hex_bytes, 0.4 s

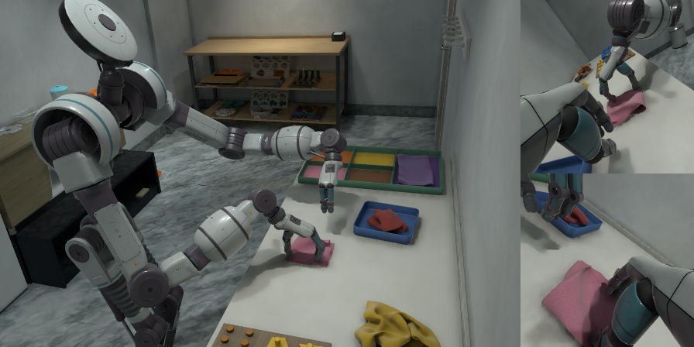R 76 998 1335, 5 100 -1, 97 -5 -25, 72, tips 21 12 153, 30 104 155, 6 104 155. L 180 926 1517, -3 98 -17, 17 18 97, 14, tips 21 -41 153, 30 -75 154, 6 -75 155. Base. Camera 1024, -3 45 89, 100 7 0

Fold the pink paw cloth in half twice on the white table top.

8058238128008008005FD7FB7DD7FE800817800801818800800800800800800800E1E800800800800800800800800800800800800
